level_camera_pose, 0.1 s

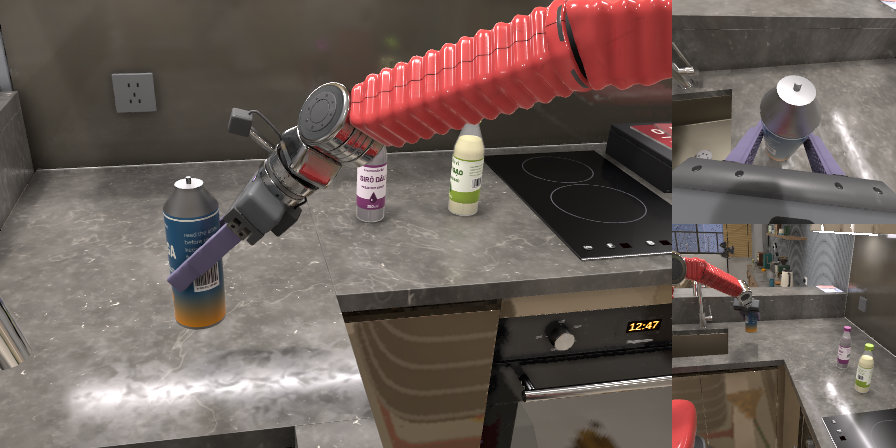R -178 439 749, -69 71 9, 15 2 99, 65. Camera 1479, 1 45 89, 100 -1 0
R456610437431571509515502599065

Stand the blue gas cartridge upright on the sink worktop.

R448614431430571509513500599055
